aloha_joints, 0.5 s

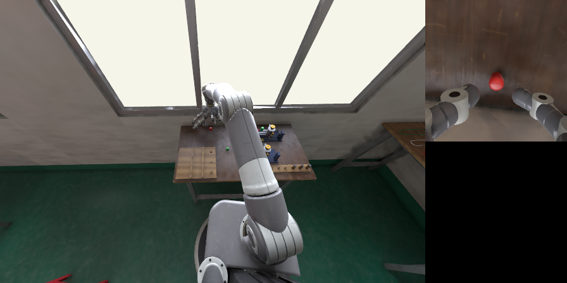R joints -21 61 0 60 -19 69 -101, 730 249 827, 0 0 -100, -22 98 0, 37, tips 0 -31 176, 30 125 157, 0 29 178, -30 125 156. Torso joints 734. Base. Camera 13 164 1594, 59 6 -81, 10 -100 0
[-0.361, 1.064, -0.008, 1.050, -0.324, 1.206, -1.767, 0.25, 0.000, -0.031, 0.176, 0.030, 0.125, 0.157, 0.000, 0.029, 0.178, -0.030, 0.125, 0.156, 0.734, 0.000, 0.000, 0.000]

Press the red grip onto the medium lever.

[-0.359, 1.104, -0.004, 1.041, -0.317, 1.169, -1.751, 0.19, 0.000, -0.027, 0.175, 0.030, 0.123, 0.159, 0.000, 0.023, 0.177, -0.030, 0.123, 0.158, 0.734, 0.000, 0.000, 0.000]
